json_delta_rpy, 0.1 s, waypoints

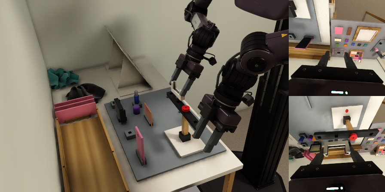R 410 -19 239, 50 2 -87, -2 100 2, 79. L 494 299 268, 42 0 -91, 1 100 1, 48. Base. Camera 801 734 777, -26 -79 -56, -93 35 -6

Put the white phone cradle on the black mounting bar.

{"right": {"position": {"x": 0.7, "y": 1.9, "z": -10.0}, "rotation": {"roll": 0.1, "pitch": 0.1, "yaw": 0.0}, "grip": 0.63}, "left": {"position": {"x": -0.8, "y": 0.6, "z": 0.1}, "rotation": {"roll": 0.0, "pitch": 0.1, "yaw": 0.0}}, "base": {"forward": 0.4, "left": 0.8, "turn_left": 0.0}}
